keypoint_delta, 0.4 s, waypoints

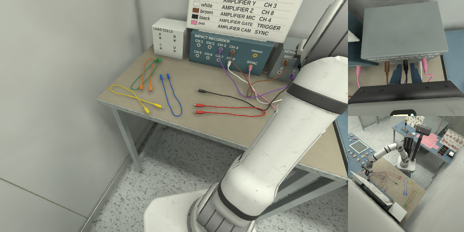R 514 369 591, 20 86 48, 93 -1 -37, 22. Base. Head -10 49. Camera 475, 0 76 65, 100 0 0

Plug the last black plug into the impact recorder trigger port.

R473474470494501501502501499 B499500500 E501500
